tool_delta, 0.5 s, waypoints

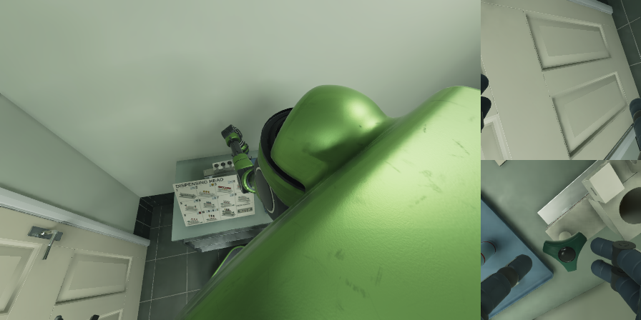R 9 870 612, 0 100 1, -94 0 34, 55, tips 0 -36 146, 12 36 147, -12 36 147. L -571 805 -163, -65 71 28, 65 71 -27, 126, tips 0 75 145, 12 -74 147, -12 -74 147. Base. Head -52 55. Camera 1014, 0 82 57, 100 0 0

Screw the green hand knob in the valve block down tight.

R497502500500501429501t500500500i500500500m500499500 L500500500 B500500500 E500500
